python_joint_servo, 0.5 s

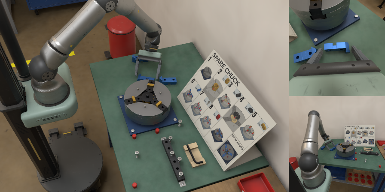R joints -13 48 2 94 -32 75 154, 504 6 32, -35 -60 -72, -86 50 0, 97. Torso joints 539. Base. Camera 156 -968 1140, 21 59 -78, 95 -31 1
arm.servo_j([-0.233, 0.845, 0.029, 1.636, -0.555, 1.311, 2.685])
arm.gripper.move(0.097)
torso.move(0.539)
base.move(0.000, 0.000, 0.000)

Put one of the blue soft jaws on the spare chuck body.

arm.servo_j([-0.228, 0.847, 0.016, 1.680, -0.574, 1.257, 2.699])
arm.gripper.move(0.094)
